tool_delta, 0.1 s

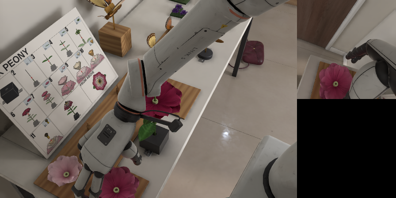R -92 704 371, 0 100 0, -71 0 -70, 136, tips 21 -16 175, 34 149 177, 8 149 178, -14 57 94, -30 56 84. Camera 1540, 0 73 68, 100 0 0

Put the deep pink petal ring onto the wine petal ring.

R500500514500500500499t500505502i500498501m500498500r500500500l500500500
